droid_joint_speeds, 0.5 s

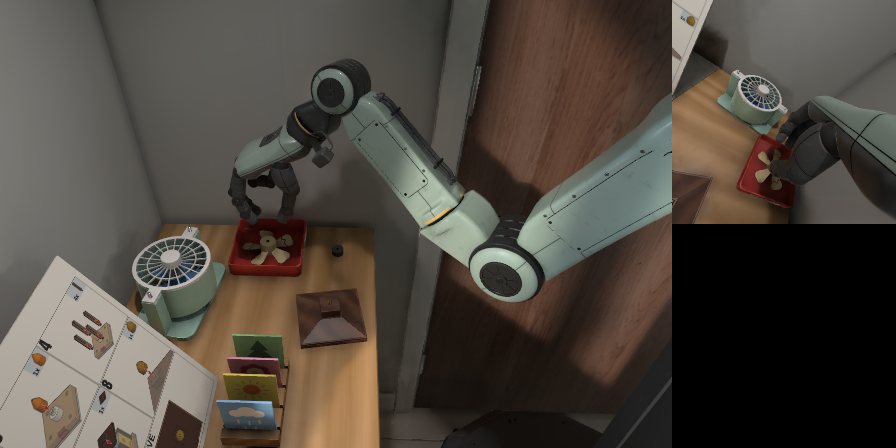R joints 32 22 107 15 -94 -20, 611 -244 886, 0 0 -100, 99 -11 1, 30, tips 20 31 149, 31 80 150, 8 81 150, -13 49 80. Torso joints 581. Base. Camera 468 411 1426, 3 -76 -65, -100 -4 0

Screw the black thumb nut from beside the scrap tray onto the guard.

[0.26, -0.23, 0.18, 0.16, -0.02, -0.24, 0.74, 0.000, 0.000, 0.000, 0.000, 0.000, 0.000, 0.000, 0.000, 0.000, 0.000, 0.000, 0.000, 0.000, 0.000, 0.000, 0.000]
